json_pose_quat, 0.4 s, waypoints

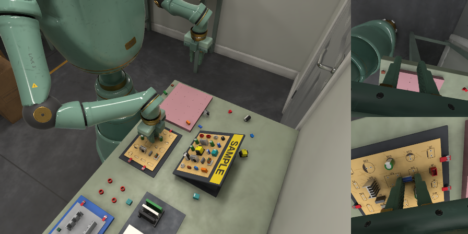R 335 -161 828, 0 3 -100, -1 100 3, 20. L 301 240 907, 0 0 -100, 100 0 0, 30. Base. Camera 650 -555 1585, -30 54 -79, 86 51 1
{"right": {"position": [0.335, -0.161, 0.828], "rotation": [0.000, 0.004, -1.000, -0.017], "gripper": 0.020}, "left": {"position": [0.301, 0.240, 0.907], "rotation": [0.001, 0.708, 0.706, 0.000], "gripper": 0.030}, "base": [0.000, 0.000, 0.000]}

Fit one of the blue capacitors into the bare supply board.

{"right": {"position": [0.335, -0.161, 0.827], "rotation": [0.001, 0.012, -1.000, -0.018], "gripper": 0.035}, "left": {"rotation": [0.001, 0.706, 0.708, 0.000]}}
